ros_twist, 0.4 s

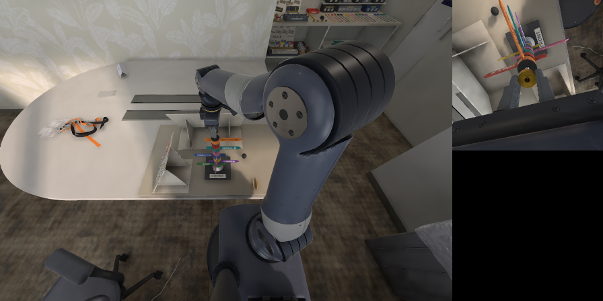R 423 201 347, 1 1 -100, -100 6 -1, 28. Base. Head 0 56. Camera 12 154 818, 56 0 -83, 0 -100 0

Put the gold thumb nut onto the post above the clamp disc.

twist: {linear: {x: 0.001, y: 0.000, z: -0.009}, angular: {x: 0.00, y: 0.00, z: 0.00}}
gripper: {position: 0.000}
cmd_vel: {linear: {x: 0.000, y: 0.000}, angular: {z: 0.000}}
head: {pan: 0.00, tilt: 0.00}
